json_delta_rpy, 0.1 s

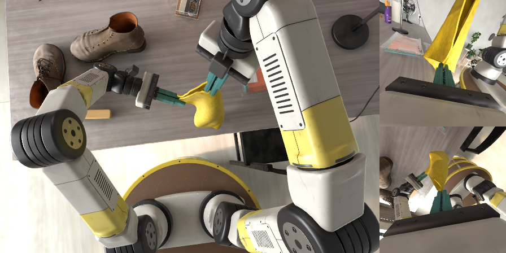R 444 -111 406, -23 21 -95, -68 -73 0, 3. L 483 -39 120, -38 -91 -19, -92 35 16, 3. Camera 302 -43 942, 11 -1 -99, -13 -99 0

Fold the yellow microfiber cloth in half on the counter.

{"right": {"position": {"x": -1.1, "y": 0.6, "z": -1.4}, "rotation": {"roll": 0.8, "pitch": 0.2, "yaw": -0.8}, "grip": 0.05}, "left": {"position": {"x": -1.9, "y": 4.3, "z": 4.0}, "rotation": {"roll": 1.5, "pitch": -0.4, "yaw": 0.2}, "grip": 0.00}}
